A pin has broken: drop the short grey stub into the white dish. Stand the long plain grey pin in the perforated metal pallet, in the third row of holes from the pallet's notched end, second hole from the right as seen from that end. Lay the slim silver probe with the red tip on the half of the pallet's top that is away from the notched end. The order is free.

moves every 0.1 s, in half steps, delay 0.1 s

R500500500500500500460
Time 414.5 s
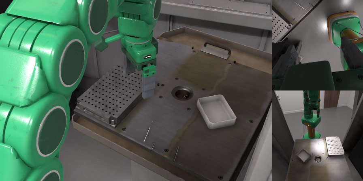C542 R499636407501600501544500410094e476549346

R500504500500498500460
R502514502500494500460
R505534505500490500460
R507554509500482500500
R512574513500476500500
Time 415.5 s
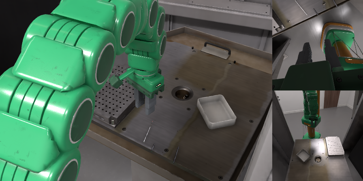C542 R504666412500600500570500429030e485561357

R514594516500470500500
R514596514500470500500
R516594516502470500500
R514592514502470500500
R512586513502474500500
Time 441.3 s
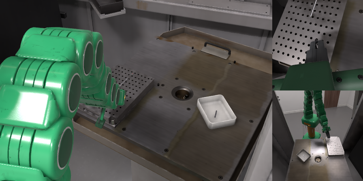C542 R479695456510570571599500486004e469590376

R500502498
hold
hold
R500500500
R502504500
R502508500
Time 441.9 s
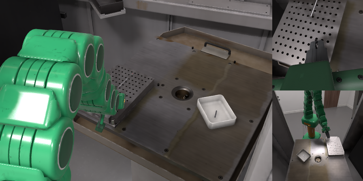C542 R479696456510567573599500486004e469591376

R502508500
R500508500
R500506500
hold
R500500500
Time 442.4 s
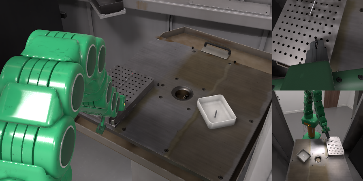C542 R479698456510567573599500486004e470593377

hold
hold
R500500500500500500526
hold
hold
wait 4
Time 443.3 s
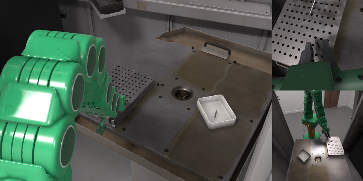C542 R479699456510567573599500486029e470593377

hold
R500498500
R500492500
R500484498
R500472496496500500500
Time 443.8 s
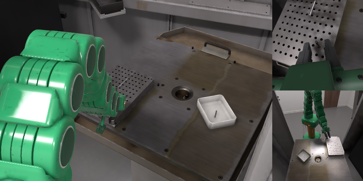C542 R479697456510567573599500486030e470592377

R499462492490500501500
R498454486482500502500
R498450480474500503500
R497448474468500504500
R497448472466500504500
